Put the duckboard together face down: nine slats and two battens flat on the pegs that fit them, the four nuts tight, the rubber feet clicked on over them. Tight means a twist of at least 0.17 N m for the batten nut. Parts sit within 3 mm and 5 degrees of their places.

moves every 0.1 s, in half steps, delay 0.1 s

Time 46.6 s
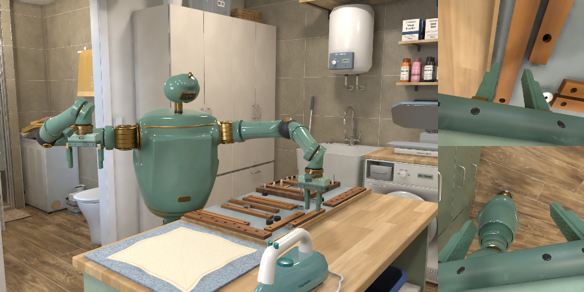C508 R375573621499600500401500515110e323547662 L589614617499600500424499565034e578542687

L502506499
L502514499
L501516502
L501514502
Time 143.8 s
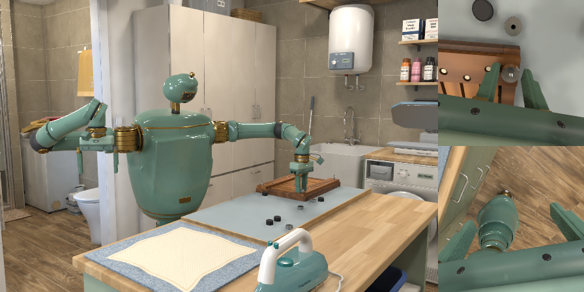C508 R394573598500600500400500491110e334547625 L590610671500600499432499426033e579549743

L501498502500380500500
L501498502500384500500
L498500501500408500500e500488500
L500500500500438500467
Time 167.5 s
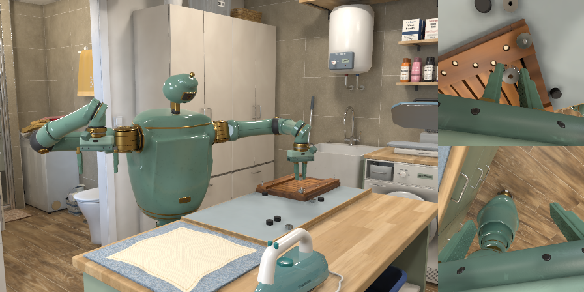C508 R394573598500600500400500491110e334547625 L591599685500600498406499466023e575546756

L521496611501394502500
L522498613501394502500
L522500613503394501500
L521500611503394501500e450530565
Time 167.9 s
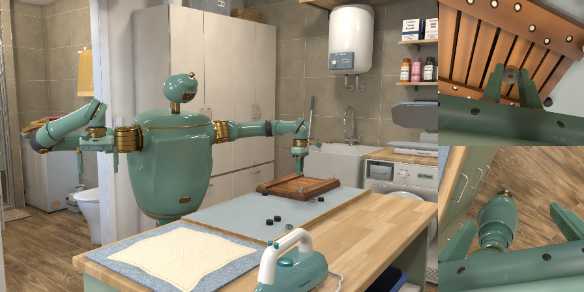C508 R394573598500600500400500491110e334547625 L596598708500600498456499410023e567551775

L521500611501394502500e448530561
L521502611501396502500e449522557
L521504611503396501500e449512550
L520506613503394501500e452510545
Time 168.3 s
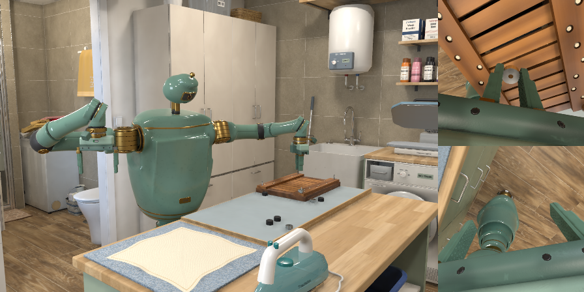C508 R394573598500600500400500491110e334547625 L600598731499600498531498405023e556556788

L521508611502394499500e453504536
L521508609502398499500e458496533
L520510599502406499500e463498527
L515514585502420499500e471498520
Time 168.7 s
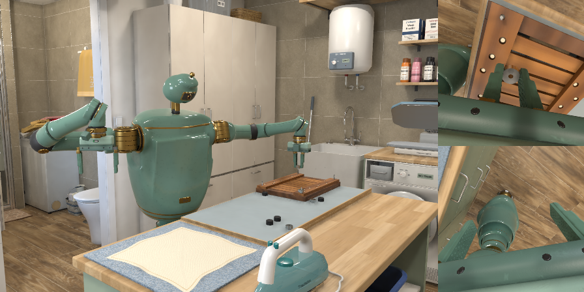C508 R394573598500600500400500491110e334547625 L604599754500600499588500453023e546557796

L512516561500442500500e481500513
L506514538500464500500e488498508
L504510518502482499500e493500504
Le500500500
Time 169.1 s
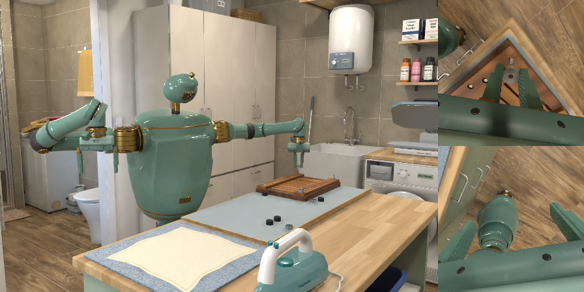C508 R394573598500600500400500491110e334547625 L607602768500600499600500497023e541557799

L500500500500500500500
hold
hold
L500502500
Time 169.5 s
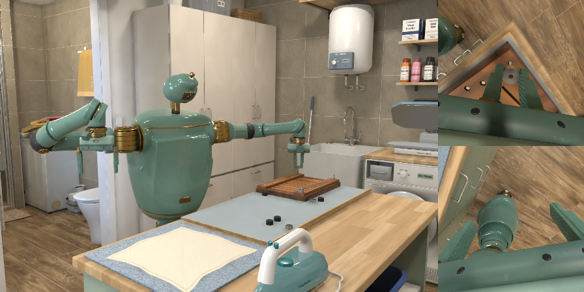C508 R394573598500600500400500491110e334547625 L607603769500600499600500499023e541557799

L500508500500502500500
L500510500
L498510501
hold
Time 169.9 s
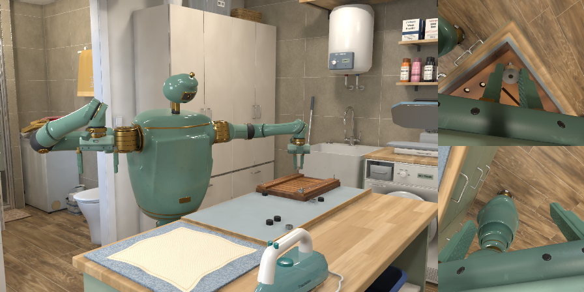C508 R394573598500600500400500491110e334547625 L607604769500600499600500498023e541558799

L500502500
hold
hold
L500506500
L500512500
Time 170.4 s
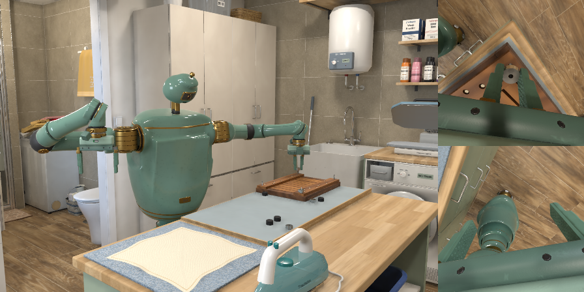C508 R394573598500600500400500491110e334547625 L607605769500600499600500498022e541558799

L500516500
L498514501
L498510501
L500504500500504500500e498510501
